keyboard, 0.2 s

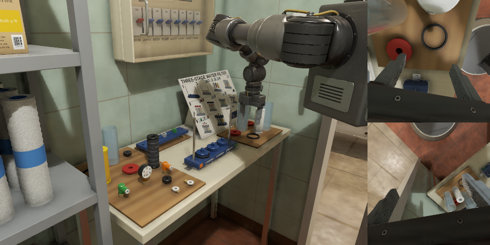R 577 58 967, 0 100 0, -95 0 -31, 110. L 305 389 1128, 0 100 0, 64 0 -77, 76. Base. Camera 481, 0 34 94, 100 -1 0

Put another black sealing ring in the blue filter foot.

L> d17 f18 w8 q5
